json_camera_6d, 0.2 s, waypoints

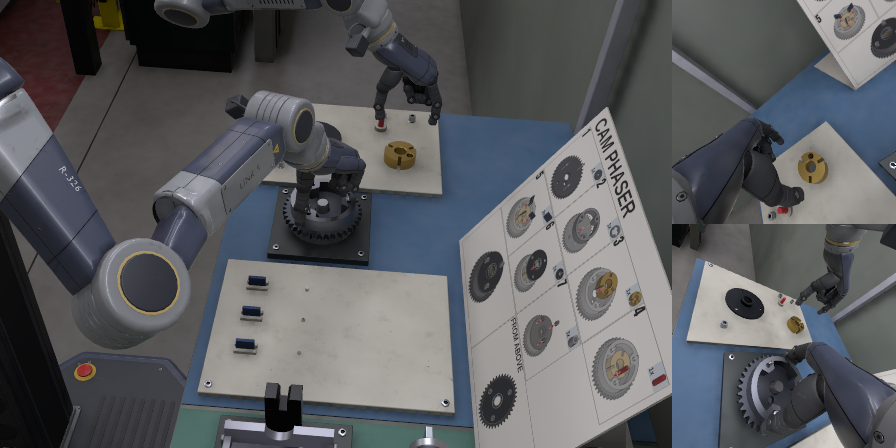R -18 -37 1131, -4 74 68, 62 -51 59, 91, tips 15 -7 124, 24 100 125, 5 99 125, -10 43 56, -22 42 51. L 117 -178 1242, -5 73 69, -99 -11 5, 48, tips 15 -4 125, 15 -90 126, 6 -44 75, -10 -40 66, -21 -39 59. Base. Camera 802, 4 -72 -69
{"right": {"position": [-0.018, -0.037, 1.131], "rotation": [-0.779, -0.449, 0.437, 0.625, -0.507, 0.594], "gripper": 0.091, "thumb": [0.015, -0.007, 0.124], "index": [0.024, 0.100, 0.125], "middle": [0.005, 0.099, 0.125], "ring": [-0.010, 0.043, 0.056], "little": [-0.022, 0.042, 0.051]}, "left": {"position": [0.117, -0.178, 1.242], "rotation": [-0.109, 0.678, -0.727, -0.993, -0.107, 0.048], "gripper": 0.048, "thumb": [0.015, -0.004, 0.125], "index": [0.015, -0.090, 0.126], "middle": [0.006, -0.044, 0.075], "ring": [-0.010, -0.040, 0.066], "little": [-0.021, -0.039, 0.059]}, "base": [0.000, 0.000, 0.000]}

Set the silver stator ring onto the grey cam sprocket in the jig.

{"right": {"position": [-0.019, -0.036, 1.133], "rotation": [-0.780, -0.448, 0.437, 0.625, -0.508, 0.593], "gripper": 0.077, "thumb": [0.016, 0.025, 0.126], "index": [0.023, 0.083, 0.127], "middle": [0.006, 0.085, 0.125], "ring": [-0.010, 0.042, 0.056], "little": [-0.021, 0.041, 0.052]}, "left": {"position": [0.117, -0.178, 1.242], "rotation": [-0.109, 0.679, -0.726, -0.993, -0.107, 0.049], "gripper": 0.048, "thumb": [0.015, -0.004, 0.125], "index": [0.015, -0.090, 0.126], "middle": [0.006, -0.044, 0.075], "ring": [-0.010, -0.040, 0.066], "little": [-0.021, -0.039, 0.059]}, "base": [0.000, 0.000, 0.000]}
